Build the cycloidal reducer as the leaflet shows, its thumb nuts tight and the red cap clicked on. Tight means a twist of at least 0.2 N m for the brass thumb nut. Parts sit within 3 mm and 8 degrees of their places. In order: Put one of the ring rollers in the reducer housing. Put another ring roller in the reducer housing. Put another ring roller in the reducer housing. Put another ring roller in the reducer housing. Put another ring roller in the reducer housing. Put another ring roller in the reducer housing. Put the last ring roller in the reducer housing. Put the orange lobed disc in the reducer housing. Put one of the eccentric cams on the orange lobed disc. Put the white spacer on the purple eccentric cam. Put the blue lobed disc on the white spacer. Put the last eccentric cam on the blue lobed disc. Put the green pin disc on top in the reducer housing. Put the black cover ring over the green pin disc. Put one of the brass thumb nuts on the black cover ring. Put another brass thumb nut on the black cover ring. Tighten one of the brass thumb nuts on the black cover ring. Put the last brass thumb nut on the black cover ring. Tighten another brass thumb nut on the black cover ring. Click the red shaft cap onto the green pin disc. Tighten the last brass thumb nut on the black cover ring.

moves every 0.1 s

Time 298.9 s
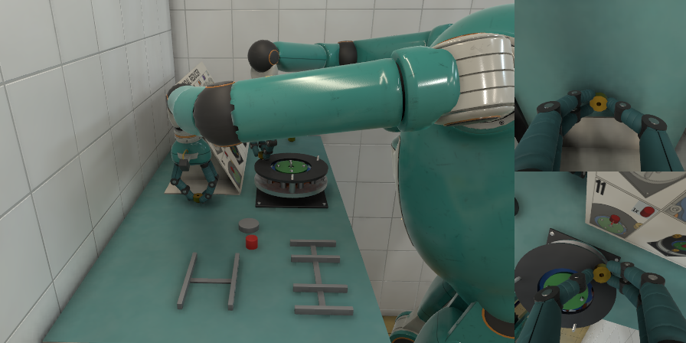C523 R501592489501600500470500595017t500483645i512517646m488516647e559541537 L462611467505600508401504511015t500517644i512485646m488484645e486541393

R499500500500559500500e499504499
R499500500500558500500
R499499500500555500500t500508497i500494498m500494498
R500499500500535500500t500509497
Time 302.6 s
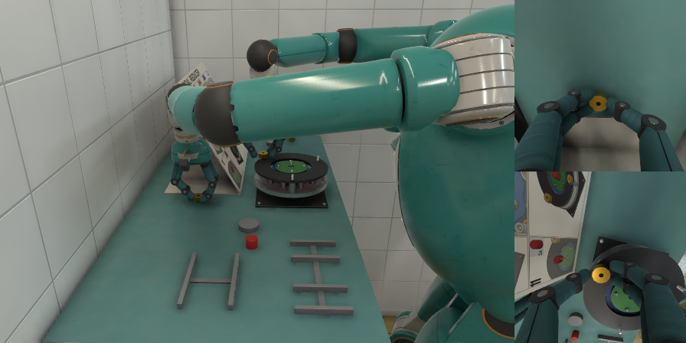C523 R501592490501600500594500535027t500478645i512521646m488521647e558533538 L462611467505600508401504511015t500516644i512484646m488484645e486541393

R500500499500468500500
hold
hold
hold
Rt500504500i500496500m500495500
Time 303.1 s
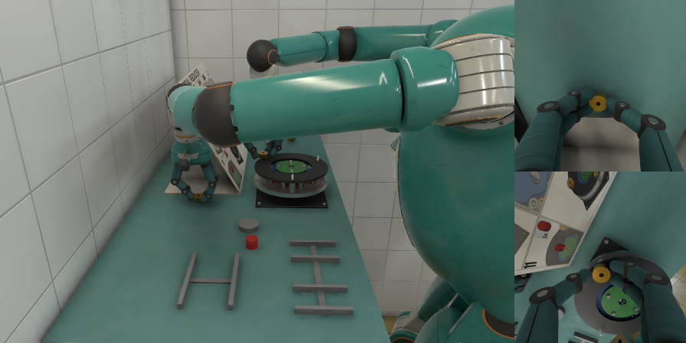C523 R501592490501600500586500551027t500478645i512521646m488521647e558532538 L462610467505600508401504511015t500516644i512484646m488483646e486541393

R500500500500504500500
R500501500500525500500i500496500m500495500 Lt500483493i500513495m500515494
R500501500500547500500m500497499
R500500501500556500500t500510497i500492498m500492497
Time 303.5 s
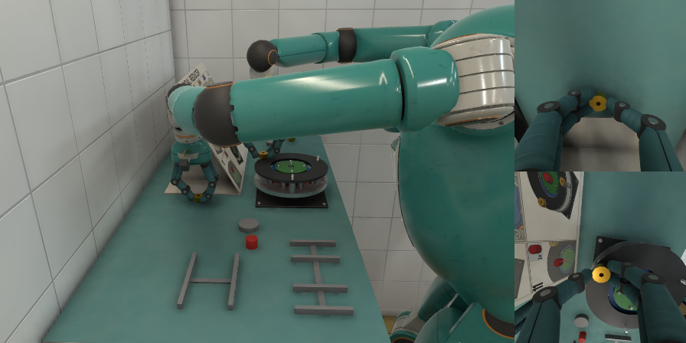C523 R501592490500600499600500506020t500481645i512518646m488517647e558533538 L462610467505600508401504511015t500516645i512484646m488483646e486541393

R500500501500558500500t500518493i500487495m500486495
R500500501500559500500t500518492i500487495m500486495e501500500
R500500501500559500500t500517493i500489496
R501500501500559500500t500514494i500491497m500489496
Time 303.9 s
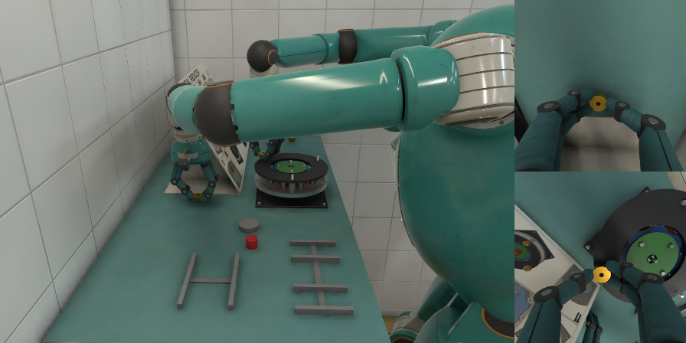C523 R501592490500600499568500427016t500483645i512516646m488516646e558534538 L462610467505600508401504511015t500516645i512484646m488483646e486541393

R501500500500559500500t500513495
R501499500500559500500t500512496i500492498m500490497 Lt500484492i500512495m500514494
R501500500500559500500e500501501 Lt500484493
R501500500500559500500t500511496i500493498m500491497
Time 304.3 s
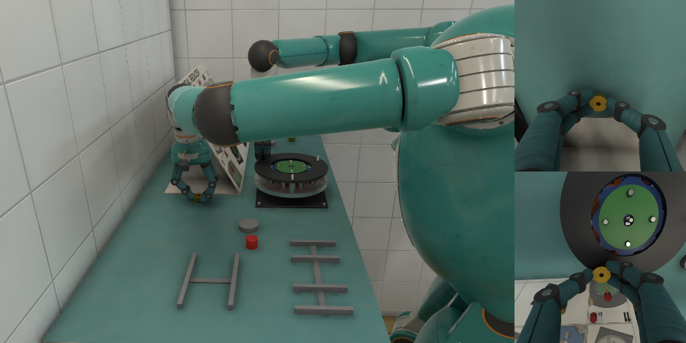C523 R501592490499600500485500401017t500483645i512516646m488516646e559535538 L462611467505600508401504511015t500516645i512484646m488483646e486541393

R501500500500559500500 Lt500483492i500513495
R501500500500559500500t500509497i500494498m500492498
R501500499500559500500t500508497i500495498m500493498
R501500499500559499500e500502499 Lt500482492m500515494
